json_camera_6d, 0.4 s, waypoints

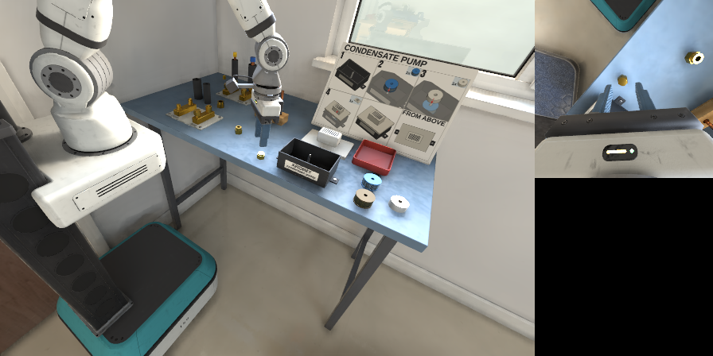R -18 -115 682, -12 75 65, -28 -65 71, 41. Camera 1222, 9 -76 -64
{"arm": {"position": [-0.018, -0.115, 0.682], "rotation": [-0.952, 0.097, -0.290, -0.281, -0.651, 0.705], "gripper": 0.041}}

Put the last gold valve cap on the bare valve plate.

{"arm": {"position": [-0.015, -0.114, 0.683], "rotation": [-0.932, 0.166, -0.322, -0.352, -0.629, 0.693], "gripper": 0.041}}
